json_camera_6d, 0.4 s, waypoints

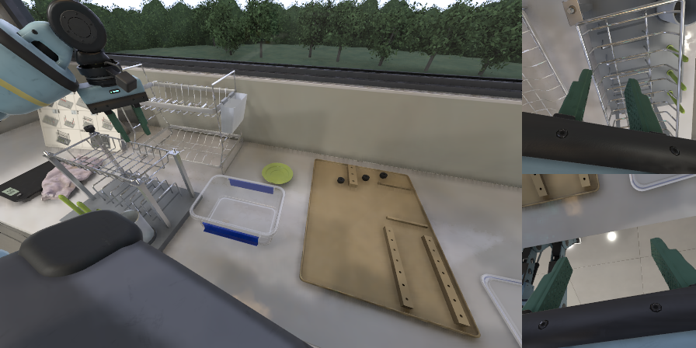R 457 197 155, 0 73 68, 97 18 -18, 90. L -321 -105 446, 0 73 68, -71 48 -52, 38. Base. Head 26 43. Camera 1357, 0 -73 -68
{"right": {"position": [0.457, 0.197, 0.155], "rotation": [0.255, -0.659, 0.707, 0.967, 0.177, -0.184], "gripper": 0.090}, "left": {"position": [-0.321, -0.105, 0.446], "rotation": [0.703, 0.486, -0.520, -0.711, 0.476, -0.517], "gripper": 0.038}, "base": [0.000, 0.000, 0.000], "head": [0.462, 0.752]}

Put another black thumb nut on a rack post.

{"right": {"position": [0.457, 0.197, 0.155], "rotation": [0.255, -0.659, 0.708, 0.967, 0.177, -0.184], "gripper": 0.090}, "left": {"position": [-0.321, -0.105, 0.446], "rotation": [0.703, 0.486, -0.519, -0.711, 0.477, -0.517], "gripper": 0.038}, "base": [0.004, -0.044, -0.106], "head": [0.463, 0.752]}
